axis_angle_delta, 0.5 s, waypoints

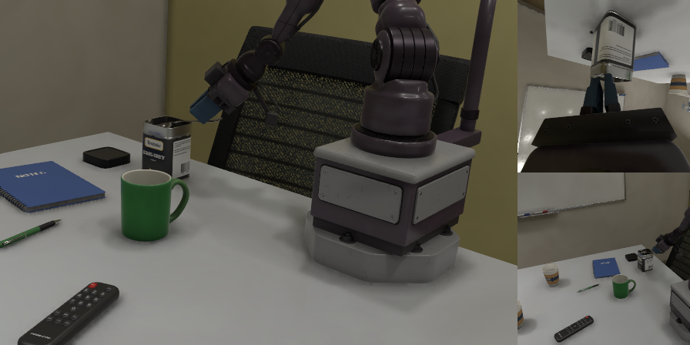R 429 -33 137, 62 31 -72, -63 75 -22, 7. Camera -518 1010 479, 58 -76 -31, -78 -62 7

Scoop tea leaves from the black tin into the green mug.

position: 1.3 0.6 -0.1; rotation: -0.40 0.91 0.10 20.7; gripper: 0.0
